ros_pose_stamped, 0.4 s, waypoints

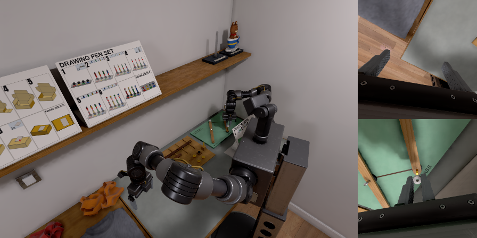R 356 -570 94, -1 -1 -100, -88 -48 1, 16. L 447 448 360, 0 0 -100, 0 -100 0, 110. Base. Camera 7 826 1201, 42 -69 -59, -87 -49 -4
right_pose: {position: {x: 0.3557, y: -0.5699, z: 0.0943}, orientation: {x: 0.860, y: -0.510, z: -0.001, w: 0.004}}
right_gripper: {position: 0.0161}
left_pose: {position: {x: 0.4466, y: 0.4481, z: 0.3605}, orientation: {x: 1.000, y: 0.000, z: 0.000, w: 0.000}}
left_gripper: {position: 0.1100}
base: {forward: 0.0000, left: 0.0000, turn_left: 0.000}

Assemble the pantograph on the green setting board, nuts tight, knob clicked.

right_pose: {position: {x: 0.3558, y: -0.5700, z: 0.0836}, orientation: {x: 0.860, y: -0.510, z: -0.001, w: 0.004}}
right_gripper: {position: 0.0000}
left_pose: {position: {x: 0.4467, y: 0.4484, z: 0.3603}, orientation: {x: 1.000, y: 0.000, z: 0.000, w: 0.000}}
base: {forward: -0.0001, left: 0.0000, turn_left: 0.000}
